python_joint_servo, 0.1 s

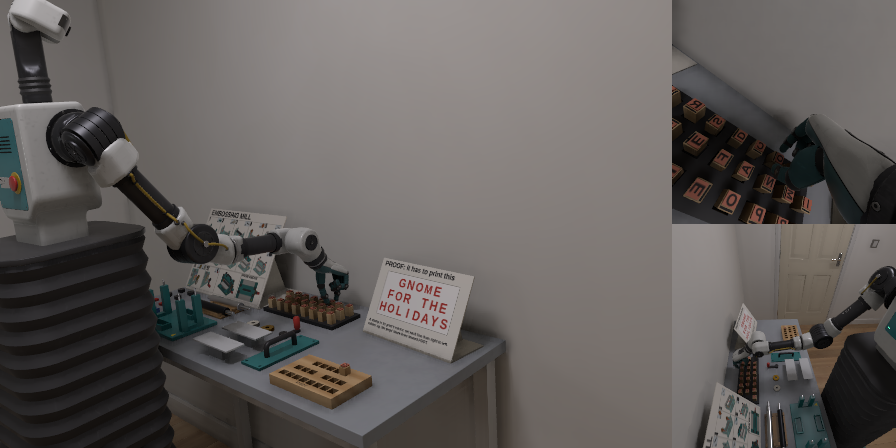R joints 30 5 55 3 -48 3, 601 -288 48, 0 0 -100, 100 -9 0, 10, tips 15 29 124, 15 65 126, 7 44 75, -10 40 66, -21 39 59. Torso joints 461. Base. Camera -631 -1367 595, 75 63 -20, 63 -77 -8
arm.servo_j([0.518, 0.093, 0.955, 0.055, -0.829, 0.046])
arm.gripper.move(0.010)
arm.move_thumb(0.015, 0.029, 0.124)
arm.move_index(0.015, 0.065, 0.126)
arm.move_middle(0.007, 0.044, 0.075)
arm.move_ring(-0.010, 0.040, 0.066)
arm.move_little(-0.021, 0.039, 0.059)
torso.move(0.461)
base.move(0.000, 0.000, 0.000)

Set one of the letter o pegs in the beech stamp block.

arm.servo_j([0.527, 0.091, 0.917, 0.054, -0.799, 0.045])
arm.gripper.move(0.008)
arm.move_thumb(0.015, 0.031, 0.124)
arm.move_index(0.015, 0.062, 0.126)
arm.move_ring(-0.010, 0.040, 0.067)
